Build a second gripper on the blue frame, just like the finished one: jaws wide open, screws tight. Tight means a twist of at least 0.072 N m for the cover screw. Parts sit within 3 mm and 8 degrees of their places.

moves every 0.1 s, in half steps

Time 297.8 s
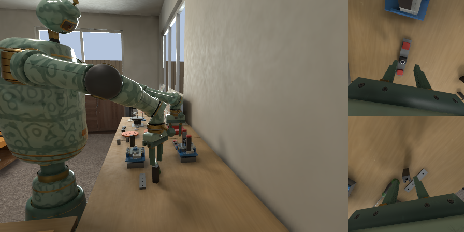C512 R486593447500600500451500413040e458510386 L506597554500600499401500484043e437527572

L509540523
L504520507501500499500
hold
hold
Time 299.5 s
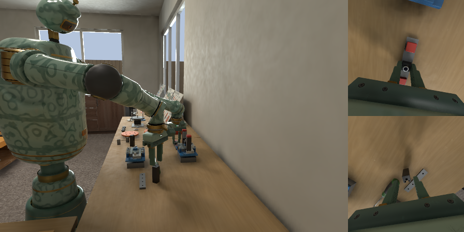C512 R486593447500600500451500413040e458510386 L508610557500600500401500485023e439532563

L496472499
L494442494e495472542
L484416479e492460554
L470406459e488458555
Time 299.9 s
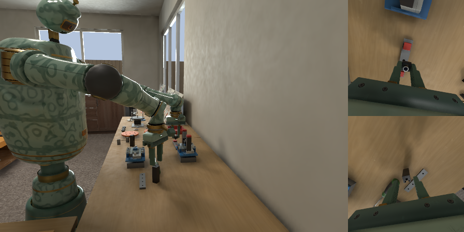C512 R486593447500600500451500413040e458510386 L506597553501600500401501484023e437527571

L450414437e485462550
L434432421
L424452411
L420468407
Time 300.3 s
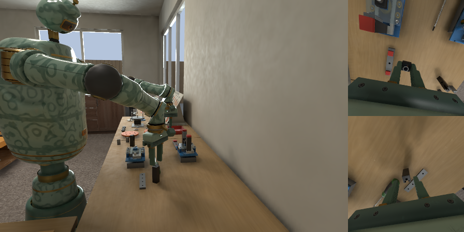C512 R486593447500600500451500413040e458510386 L492584537501600500401501485023e434520580

L420484404
L422494403
L419498403
L417500402
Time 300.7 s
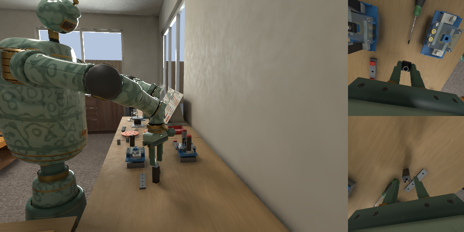C512 R486593447500600500451500413040e458510386 L475583516501600500401501484023e436520578

L416500403
L420502407499502501500
L432506416
L443514427
